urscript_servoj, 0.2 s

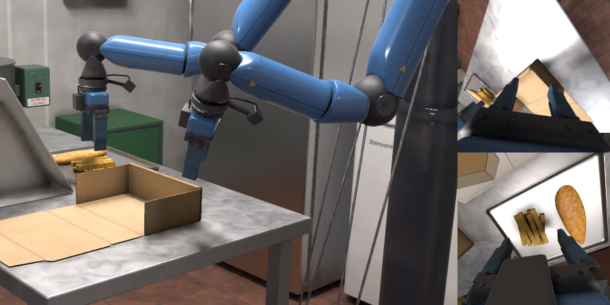R joints 19 28 69 0 -97 -19, 573 -388 79, 0 0 -100, -1 -100 0, 94. L joints -10 15 96 23 -104 -21, 513 52 130, 1 -38 -92, 62 73 -30, 60. Torso joints 819. Base. Camera 1125 1331 512, -46 -85 -25, -89 46 4
servoj([0.3368, 0.4876, 1.2070, 0.0023, -1.6937, -0.3249]) # right
rq_move(0) # right
servoj([-0.1805, 0.2553, 1.6702, 0.3960, -1.8234, -0.3625]) # left
rq_move(93) # left
set_torso([0.819])
set_base([0.000, 0.000, 0.0000])

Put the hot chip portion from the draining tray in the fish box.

servoj([0.3289, 0.4870, 1.1573, 0.0022, -1.6434, -0.3041]) # right
servoj([-0.1803, 0.2549, 1.6700, 0.3956, -1.8225, -0.3645]) # left
set_base([0.000, 0.000, 0.0001])
